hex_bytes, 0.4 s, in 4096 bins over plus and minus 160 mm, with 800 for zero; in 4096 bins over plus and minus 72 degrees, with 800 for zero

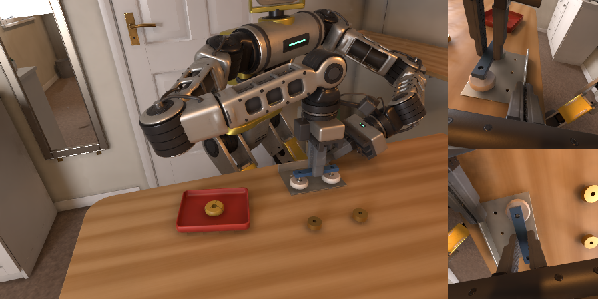R 161 364 516, 0 100 0, 15 0 -99, 15. L 202 387 586, -88 45 -14, -15 0 99, 3. Base. Camera 1189, -5 51 86, 100 9 0

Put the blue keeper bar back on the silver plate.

801802848800800800FFF800800800800800800FED800800800
